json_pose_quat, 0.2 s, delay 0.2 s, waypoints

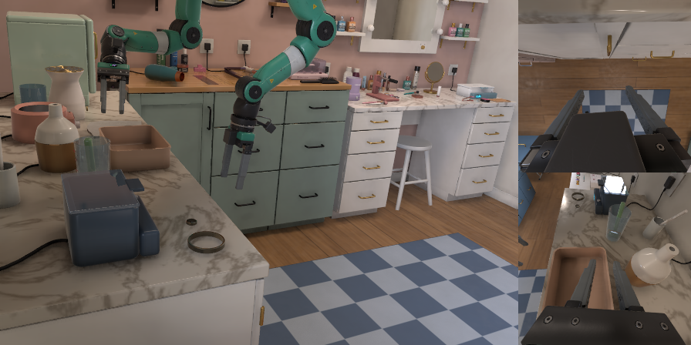R 303 31 1042, 22 74 -63, 97 -25 5, 32. L 34 199 875, 15 0 -99, 0 -100 0, 80. Base. Camera 602 1260 1349, -49 -80 -35, -86 50 7
{"right": {"position": [0.303, 0.031, 1.042], "rotation": [0.245, -0.706, -0.562, -0.354], "gripper": 0.032}, "left": {"position": [0.034, 0.199, 0.875], "rotation": [0.002, 0.997, -0.001, 0.075], "gripper": 0.080}, "base": [0.000, 0.000, 0.000]}

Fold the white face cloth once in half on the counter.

{"right": {"position": [0.268, -0.027, 1.027], "rotation": [0.227, -0.709, -0.586, -0.319]}, "left": {"position": [0.034, 0.200, 0.875], "rotation": [0.001, 0.997, -0.001, 0.075]}, "base": [-0.001, -0.001, 0.000]}
